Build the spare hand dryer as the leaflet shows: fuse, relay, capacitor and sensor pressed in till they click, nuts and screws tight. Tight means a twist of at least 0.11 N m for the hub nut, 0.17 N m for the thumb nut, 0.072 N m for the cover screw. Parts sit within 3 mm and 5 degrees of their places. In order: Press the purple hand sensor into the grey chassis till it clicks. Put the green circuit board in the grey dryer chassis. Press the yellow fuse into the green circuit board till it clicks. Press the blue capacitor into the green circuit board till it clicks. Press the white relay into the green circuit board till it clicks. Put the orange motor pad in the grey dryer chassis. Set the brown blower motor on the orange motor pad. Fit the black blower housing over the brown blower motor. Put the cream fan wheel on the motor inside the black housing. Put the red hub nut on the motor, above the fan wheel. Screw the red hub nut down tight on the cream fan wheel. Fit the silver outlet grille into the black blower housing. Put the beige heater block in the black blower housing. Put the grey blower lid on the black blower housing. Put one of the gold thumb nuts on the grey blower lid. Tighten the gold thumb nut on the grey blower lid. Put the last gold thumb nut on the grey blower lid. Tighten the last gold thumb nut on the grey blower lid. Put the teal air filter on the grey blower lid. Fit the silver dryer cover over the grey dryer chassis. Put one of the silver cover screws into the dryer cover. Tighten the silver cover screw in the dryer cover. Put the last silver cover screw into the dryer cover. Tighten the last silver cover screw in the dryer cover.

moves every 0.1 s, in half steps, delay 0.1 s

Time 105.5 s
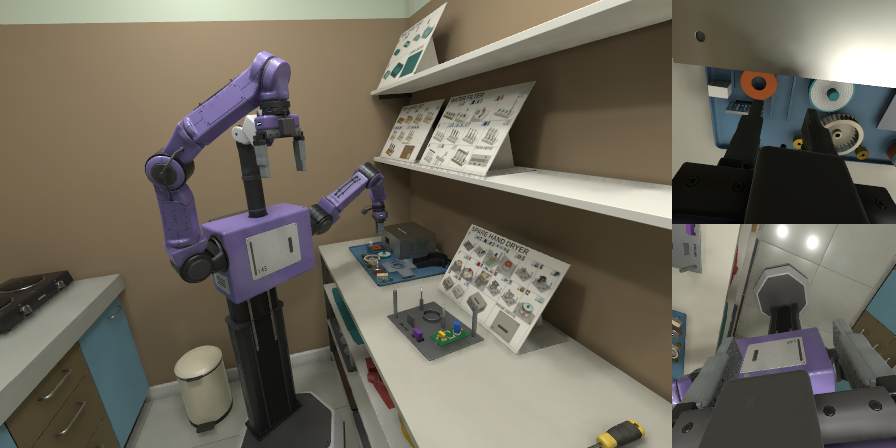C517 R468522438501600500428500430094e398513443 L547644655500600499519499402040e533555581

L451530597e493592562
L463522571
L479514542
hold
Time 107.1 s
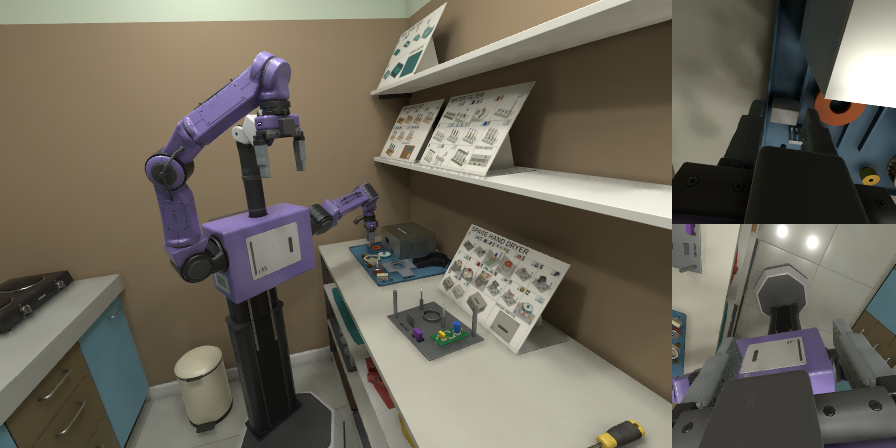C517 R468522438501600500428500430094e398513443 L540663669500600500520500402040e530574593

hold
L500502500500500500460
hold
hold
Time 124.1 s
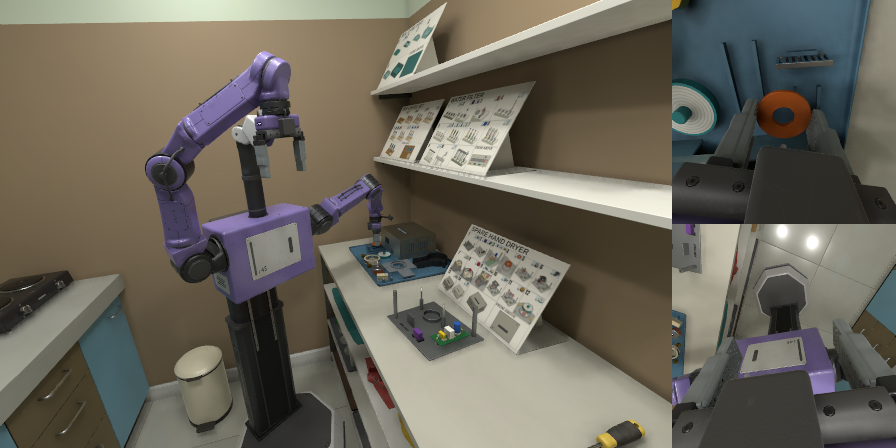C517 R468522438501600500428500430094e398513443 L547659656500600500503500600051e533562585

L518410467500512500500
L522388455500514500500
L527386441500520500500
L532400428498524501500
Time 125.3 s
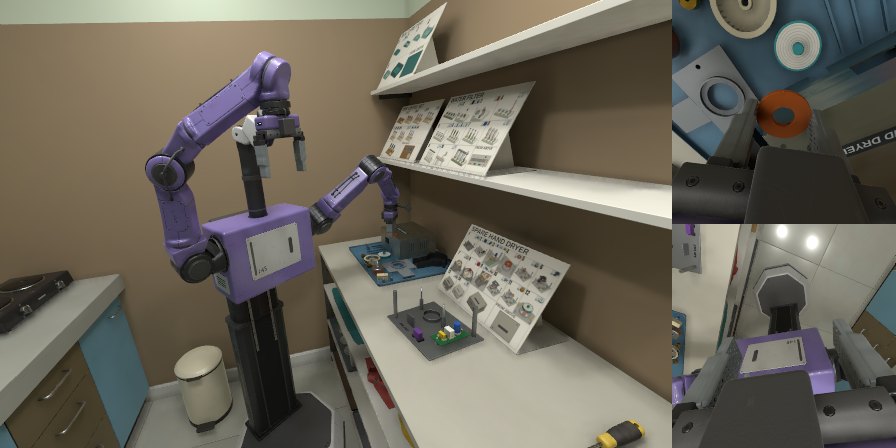C517 R468522438500600500428500430094e398513443 L566635613500600500552500586051e533538548

L542504349497552500500e477478410
L539506349499550498500e477482413
L534506349500550500500
L530508347500550500500
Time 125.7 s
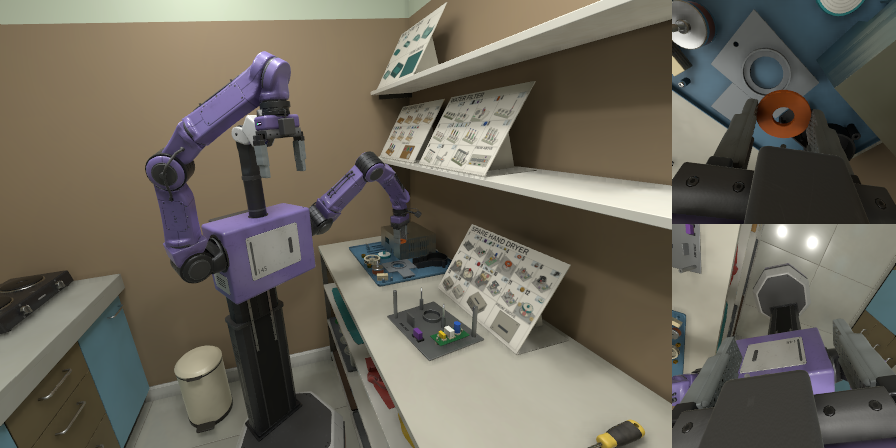C517 R468522438501600500428500430094e398513443 L572636590501600500573499569051e529534535

L526506348498550501500
L523508348498552501500
L520506347497552500500
L516508345497552500500e464496433
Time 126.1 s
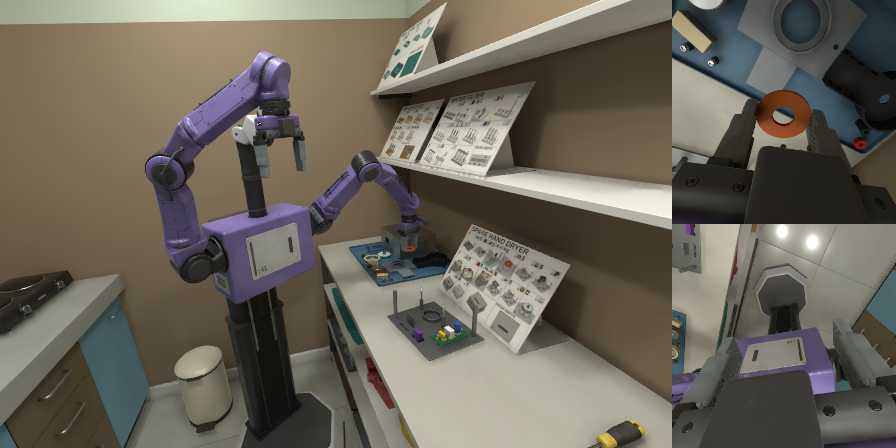C517 R468522438500600500428500430094e398513443 L576637570500600500587500549051e524532523

L512506346497550500500
L509508345498550501500
L505508346498550501500
L502508346498550501500
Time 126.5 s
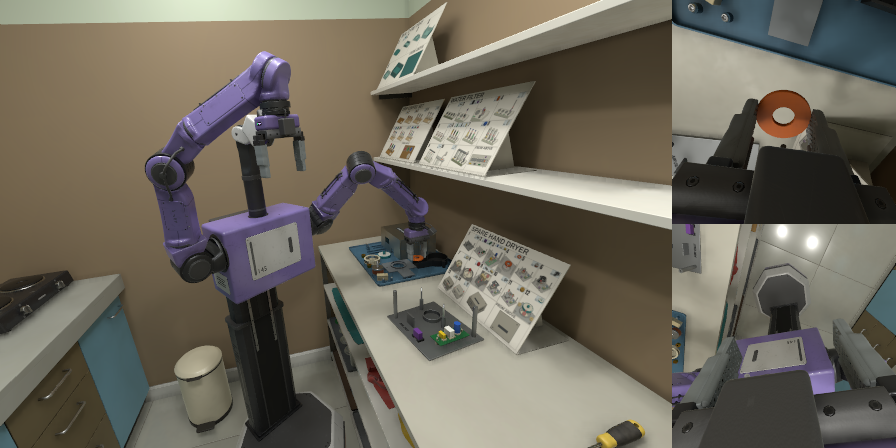C517 R468522438500600500428500430094e398513443 L578638543500600499598500521051e519532513

L498506346497550500500
L495506346497550500500
L492506345497550500500e463512448
L488506346500548500500
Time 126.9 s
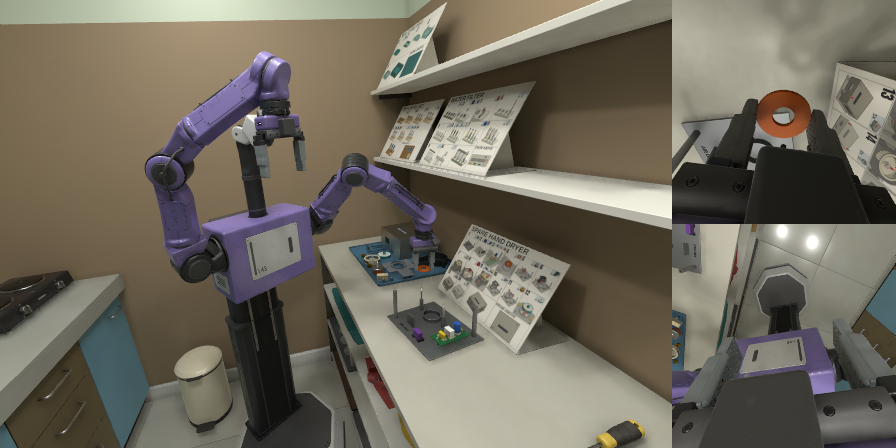C517 R468522438500600500428500430094e398513443 L578639523500600499600500498051e513533505

L483508347500548500500
L482512352500546500500
L482524370498542501500
L484542393498534501500e501526477
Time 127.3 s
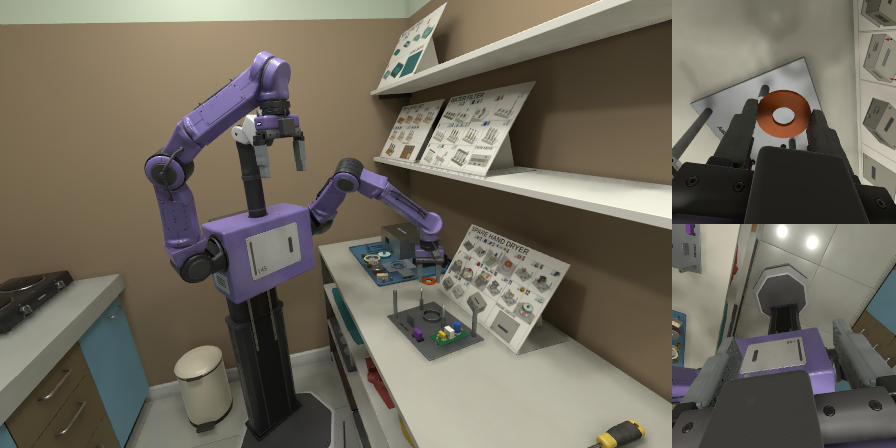C517 R468522438501600500428500430094e398513443 L576641499500600499596500472051e508537498

L487570423498524501500e522532486
L491590450497516500500
L495590472
L498572487
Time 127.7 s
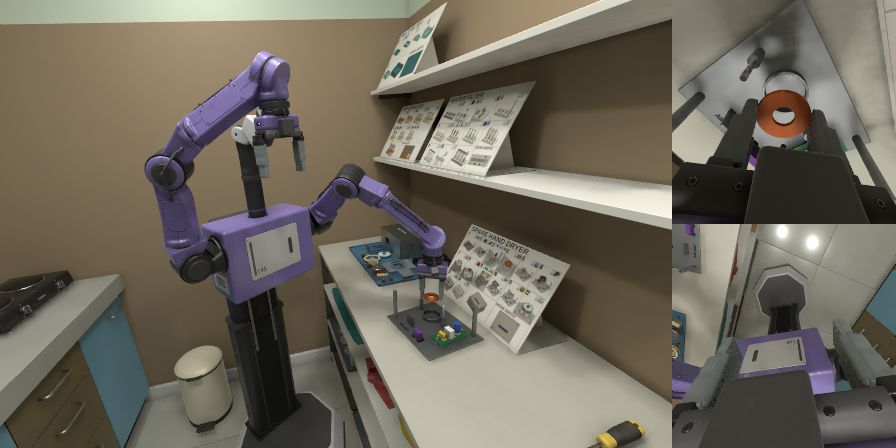C517 R468522438501600500428500430094e398513443 L574651487499600499592501460051e512542495

L499546496
hold
hold
hold
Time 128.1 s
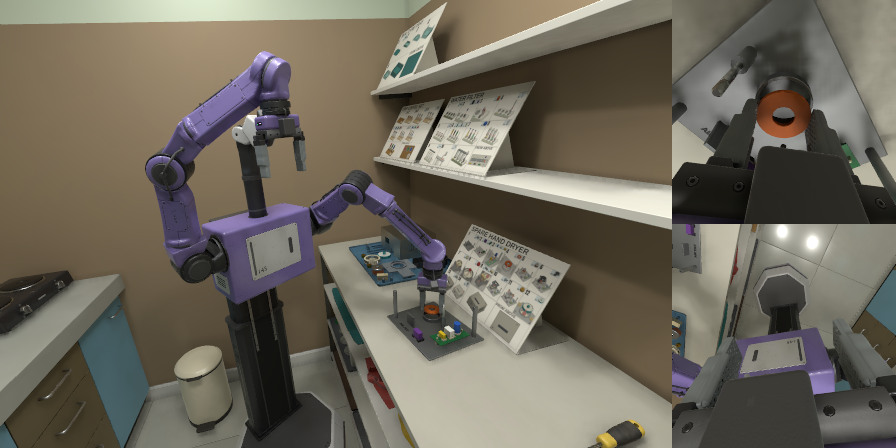C517 R468522438501600500428500430094e398513443 L574658486499600498591500459051e514545495

hold
L500510500
L501520502
L501526502
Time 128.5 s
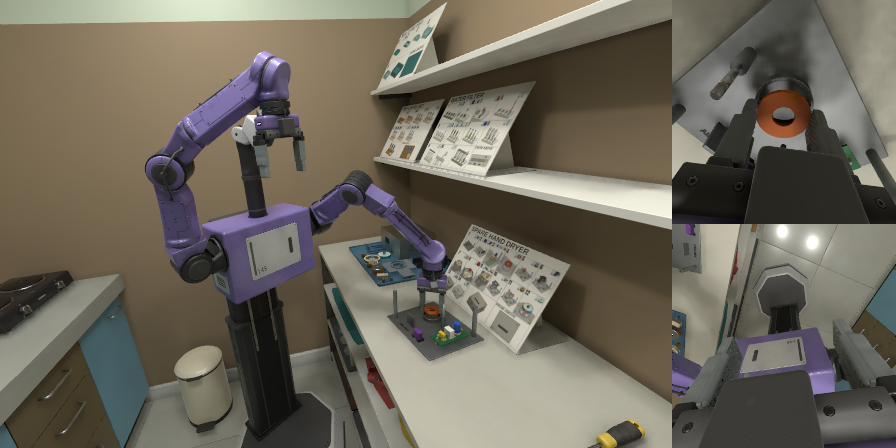C517 R468522438501600500428500430094e398513443 L574660486499600498591500459051e515546495

L501526502
hold
L500510500
hold
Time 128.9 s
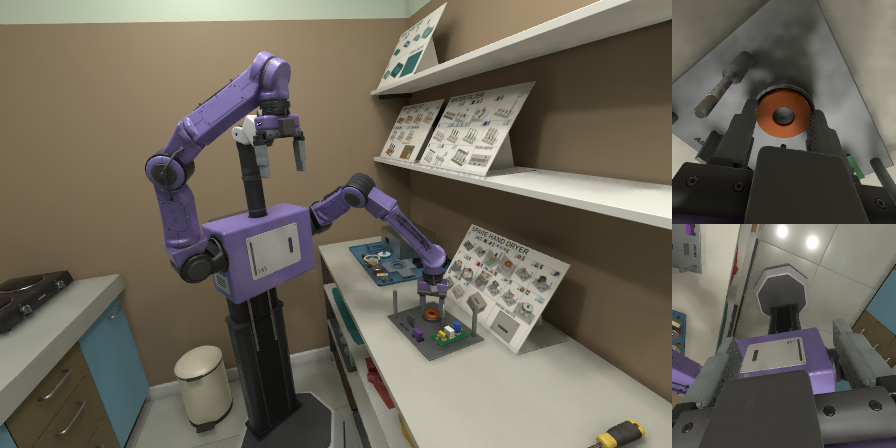C517 R468522438501600500428500430094e398513443 L574663486499600498591500459051e516548495

hold
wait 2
L500500500502500499514
hold
hold
